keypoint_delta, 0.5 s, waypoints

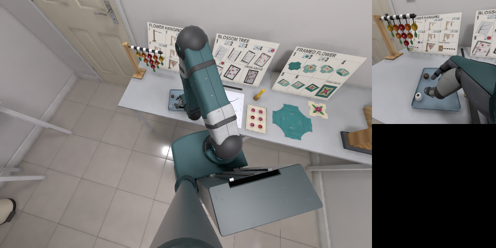R -67 752 461, -66 71 23, 29 -4 96, 15, tips 16 25 124, 15 68 126, 6 43 74. Base. Camera 836, 0 93 36, 100 0 0

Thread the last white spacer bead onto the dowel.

R475540503498501480496506481t500499500i500500500m500500500 B500500500
